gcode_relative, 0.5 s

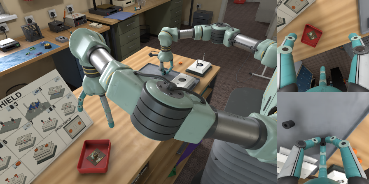R 629 -270 24, 0 0 -100, -13 -99 0, 14, tips 0 -15 147, 14 8 147, -13 8 147. L 579 329 220, 0 0 -100, 0 -100 0, 142, tips 0 82 147, 71 -41 147, -71 -41 147. Base. Camera 208 636 655, 45 -64 -62, -84 -54 -5

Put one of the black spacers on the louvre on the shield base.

T1 G91 G1 X0.0 Y0.0 Z0.0 A0.0 B0.0 C0.0 S0.0
T1 M100 (thumb) 0.0 6.8 -3.4
T1 M100 (index) -8.1 -4.9 -4.9
T1 M100 (middle) 8.7 -5.3 -5.2
